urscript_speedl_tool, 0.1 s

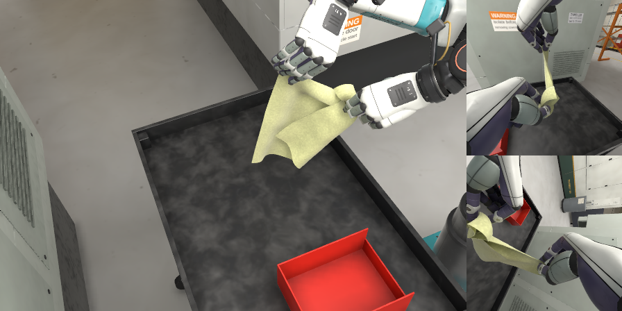R 64 481 621, -62 76 19, -6 20 -98, 0, tips 17 48 120, 21 62 122, 4 49 124, -13 50 120, -28 52 107. L 193 582 634, -26 79 56, 92 3 39, 0, tips 19 -54 119, 16 -69 122, 6 -37 83, -8 -29 64, -17 -31 57. Camera 1698, -6 74 67, 100 8 0

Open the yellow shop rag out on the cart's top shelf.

speedl(in_tool([-0.009, -0.010, -0.024, 0.04, -0.28, -0.16]), a=5) # right
rq_move(255) # right
set_thumb([0.000, 0.000, 0.000]) # right
set_index([0.000, 0.000, 0.000]) # right
set_middle([0.000, 0.000, 0.000]) # right
set_ring([0.000, 0.000, 0.000]) # right
set_little([0.000, 0.000, 0.000]) # right
speedl(in_tool([0.011, 0.017, 0.035, 0.00, 0.15, -0.11]), a=5) # left
rq_move(255) # left
set_thumb([0.000, 0.000, 0.000]) # left
set_index([0.000, 0.000, 0.000]) # left
set_middle([0.000, 0.000, 0.000]) # left
set_ring([0.000, 0.000, 0.000]) # left
set_little([0.000, 0.000, 0.000]) # left
